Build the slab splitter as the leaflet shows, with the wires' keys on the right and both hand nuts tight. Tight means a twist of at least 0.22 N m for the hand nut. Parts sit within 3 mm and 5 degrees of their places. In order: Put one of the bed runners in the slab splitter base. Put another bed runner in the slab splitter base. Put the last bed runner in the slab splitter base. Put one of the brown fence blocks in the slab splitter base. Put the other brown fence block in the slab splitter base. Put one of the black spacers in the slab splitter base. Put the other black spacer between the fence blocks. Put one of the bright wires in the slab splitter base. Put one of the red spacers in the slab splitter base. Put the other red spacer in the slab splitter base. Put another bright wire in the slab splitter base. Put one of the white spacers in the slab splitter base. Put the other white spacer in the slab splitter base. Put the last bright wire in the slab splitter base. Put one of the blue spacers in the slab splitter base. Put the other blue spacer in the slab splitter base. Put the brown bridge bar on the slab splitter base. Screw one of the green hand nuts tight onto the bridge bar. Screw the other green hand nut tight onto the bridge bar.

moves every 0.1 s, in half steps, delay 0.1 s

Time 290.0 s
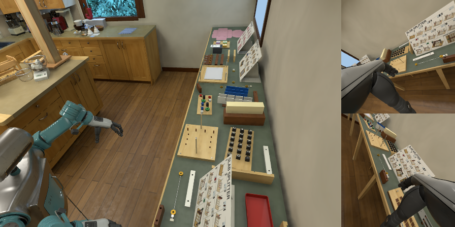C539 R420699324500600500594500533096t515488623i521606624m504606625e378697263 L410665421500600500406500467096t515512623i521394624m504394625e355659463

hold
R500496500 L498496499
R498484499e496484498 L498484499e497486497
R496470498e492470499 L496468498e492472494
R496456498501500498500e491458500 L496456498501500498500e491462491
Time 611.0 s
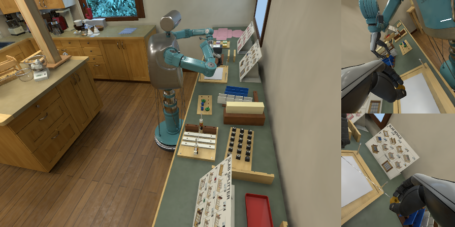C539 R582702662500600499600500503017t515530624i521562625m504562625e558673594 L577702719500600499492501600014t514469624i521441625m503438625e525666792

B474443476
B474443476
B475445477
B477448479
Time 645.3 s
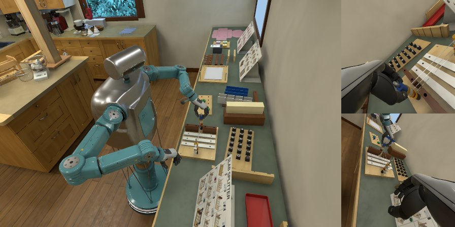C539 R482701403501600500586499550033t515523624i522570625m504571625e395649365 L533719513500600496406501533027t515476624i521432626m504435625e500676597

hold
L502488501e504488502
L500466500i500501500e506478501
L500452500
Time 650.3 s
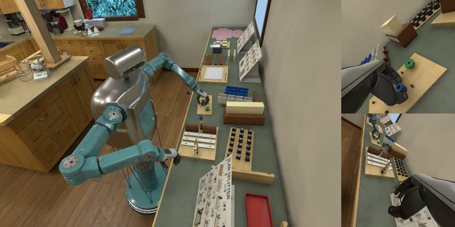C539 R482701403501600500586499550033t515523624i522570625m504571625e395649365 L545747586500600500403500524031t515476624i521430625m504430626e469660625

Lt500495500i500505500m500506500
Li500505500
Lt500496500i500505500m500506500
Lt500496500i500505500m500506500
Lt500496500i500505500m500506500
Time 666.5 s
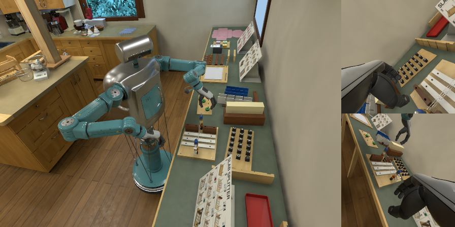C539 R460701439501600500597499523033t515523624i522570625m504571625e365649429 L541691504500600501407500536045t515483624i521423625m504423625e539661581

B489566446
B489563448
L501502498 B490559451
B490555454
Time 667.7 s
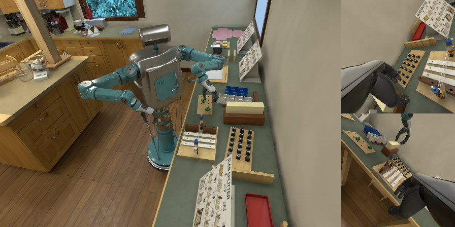C539 R449701489500600500599499487033t515523624i522570625m504571625e356649512 L547692522500600501426500567045t515483624i521423625m504423625e573661594

hold
hold
hold
hold
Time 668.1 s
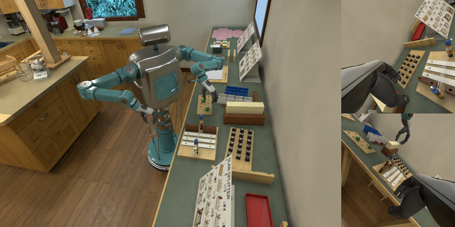C539 R448701489501600500599499487033t515523624i522570625m504571625e356649512 L547692521500600501426500567045t515483624i521423625m504423625e572661594

hold
hold
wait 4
L526498531500494500500e522480534
L551496562500490500500e541476566
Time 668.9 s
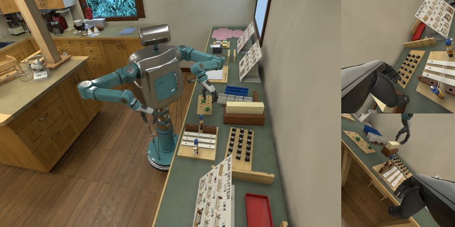C539 R448701489501600500599499487033t515523624i522570625m504571625e356649512 L547692521500600501426500567045t515483624i521423625m504423625e573661594

L563496579498488499500e542490582
L565498579500488500500e535500584
L566498573501488498500e528500585
L568500568501488498500e522498584
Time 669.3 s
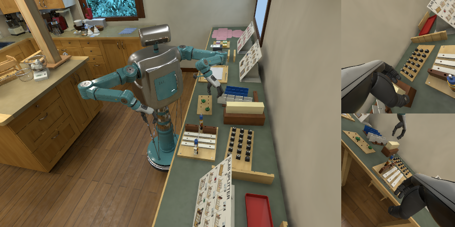C539 R449701489501600500599499487033t515523624i522570625m504571625e356650512 L559691536501600500420501561045t515483624i521423625m504423625e581658610

L571500567500486500500
L573502568500486500500
L574500564501488498500
L576500560501488498500
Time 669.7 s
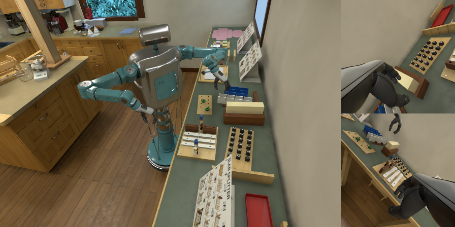C539 R448701489501600500599499487033t515523624i522570625m504571625e356649512 L574691551501600499415501553045t515483624i521423625m504423625e585658628

L580502557500488500500
L580504556500488500500
L583506555501486498500
L584508553501486498500
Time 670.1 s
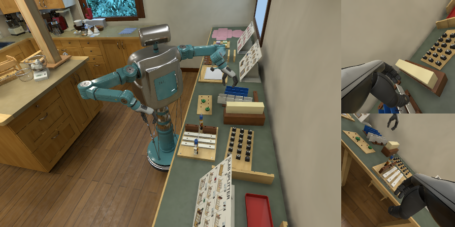C539 R448701489501600500599499487033t515523624i522570625m504571625e356649512 L591691563502600500411502545045t515483624i521423625m504423625e584657645

L585508549498488499500
L585510545498488499500
L587512541499488497500
L588516539501488498500
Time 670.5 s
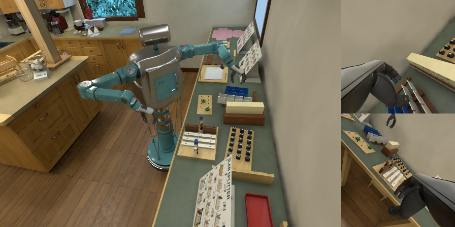C539 R448701489501600500599499487033t515523624i522570625m504571625e356649512 L609693574502600499407502537045t515483624i521423625m504423625e582657656

L587518536501486498500
L587522535499486497500
L586530532499490497500
L587536530498494499500
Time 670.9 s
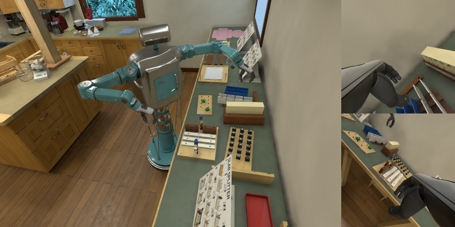C539 R448701489501600500599499487033t515523624i522570625m504571625e356649512 L627697582503600500404503527045t515483624i521423625m504423625e581657659

L584544529
L579550524
L571562518e505512478
L560574513
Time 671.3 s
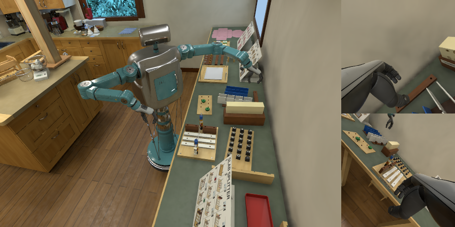C539 R448701489501600500599499487033t515523624i522570625m504571625e356649512 L645706588503600499403503525045t515483624i521423625m504423625e581660657

L546582510
L531590505501500498500
L515594500
L503590497
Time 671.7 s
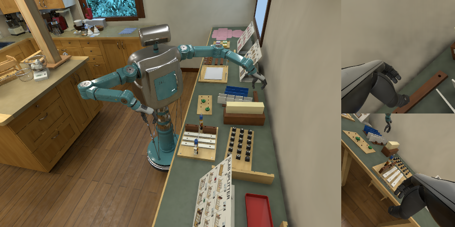C539 R448701489501600500599499487033t515523624i522570625m504571625e356649512 L656723591503600500403503525045t515483624i521423625m504423625e582665651

L499556497
L498520499
L500502500
hold
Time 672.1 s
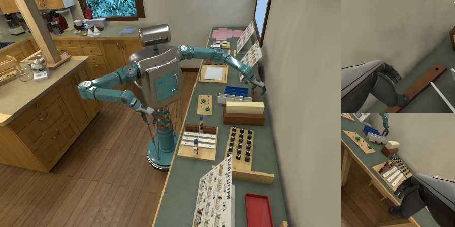C539 R448701489501600500599499487033t515523624i522570625m504571625e356649512 L656735590503600500403503525045t515483624i521423625m504423625e582669648

hold
hold
hold
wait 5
L502514501
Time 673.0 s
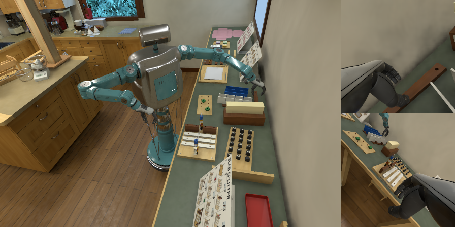C539 R448701489501600500599499487033t515523624i522570625m504571625e356649512 L656735590503600500403503525045t515483624i521423625m504423625e582669648

L504530500
L504538500
L505538502500498500500
L504540502
